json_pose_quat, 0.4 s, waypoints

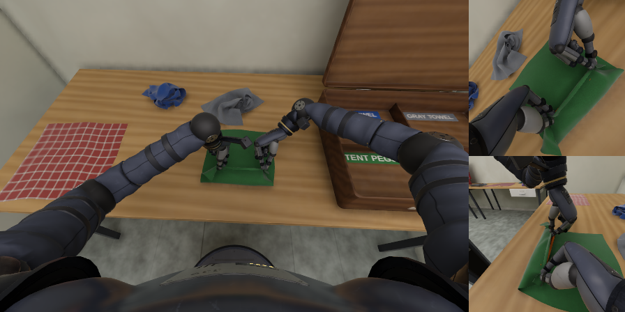R 441 -101 42, -61 6 -79, 12 99 -2, 0, tips 13 39 125, 17 49 125, 6 45 63, -10 43 56, -22 42 51. L 443 46 46, -35 10 -93, -89 28 36, 0, tips 15 -39 125, 25 -51 126, 6 -50 126, -10 -43 56, -22 -42 51. Base. Head 0 58. Camera 120 0 620, 53 0 -85, 0 -100 0
{"right": {"position": [0.441, -0.101, 0.042], "rotation": [0.324, -0.058, -0.944, -0.009], "gripper": 0.000, "thumb": [0.013, 0.039, 0.125], "index": [0.017, 0.049, 0.125], "middle": [0.006, 0.045, 0.063], "ring": [-0.010, 0.043, 0.056], "little": [-0.022, 0.042, 0.051]}, "left": {"position": [0.443, 0.046, 0.046], "rotation": [0.111, 0.581, -0.793, -0.147], "gripper": 0.000, "thumb": [0.015, -0.039, 0.125], "index": [0.025, -0.051, 0.126], "middle": [0.006, -0.050, 0.126], "ring": [-0.010, -0.043, 0.056], "little": [-0.022, -0.042, 0.051]}, "base": [0.000, 0.000, 0.000], "head": [0.000, 1.011]}

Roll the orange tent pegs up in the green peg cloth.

{"right": {"position": [0.449, -0.104, 0.032], "rotation": [0.314, -0.059, -0.948, -0.006], "thumb": [0.016, 0.060, 0.117], "index": [0.021, 0.031, 0.117], "little": [-0.021, 0.041, 0.051]}, "left": {"position": [0.452, 0.047, 0.036], "rotation": [0.130, 0.577, -0.786, -0.179], "thumb": [0.016, -0.052, 0.121], "index": [0.023, -0.044, 0.124], "middle": [0.006, -0.044, 0.123], "ring": [-0.011, -0.043, 0.056], "little": [-0.021, -0.042, 0.051]}, "base": [0.000, 0.000, -0.001], "head": [-0.001, 1.011]}
